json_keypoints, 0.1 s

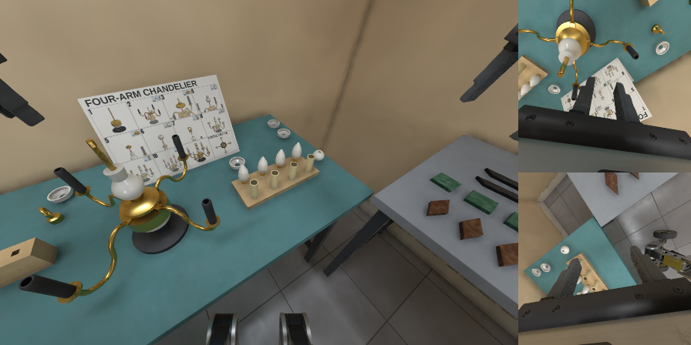R 363 -351 356, 20 -8 -98, -97 -18 -18, 76. L 362 353 355, 20 9 -98, 32 94 15, 30. Base. Head 0 46. Camera 120 0 475, 70 0 -72, 0 -100 0
{"right": {"points": [338.6, -341.1, 472.8, 409.4, -342.6, 364.6, 316.1, -359.6, 346.8]}, "left": {"points": [338.1, 342.1, 471.7, 370.3, 376.2, 358.4, 354.3, 329.0, 350.9]}, "base": [0.0, 0.0, 0.000], "head": [-0.002, 0.800]}

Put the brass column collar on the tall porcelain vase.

{"right": {"points": [339.2, -341.1, 472.9, 410.1, -341.9, 364.7, 317.0, -359.7, 346.8]}, "left": {"points": [338.2, 342.2, 470.8, 370.3, 376.2, 357.4, 354.3, 329.0, 349.9]}, "base": [14.2, 0.5, 0.080], "head": [0.001, 0.797]}
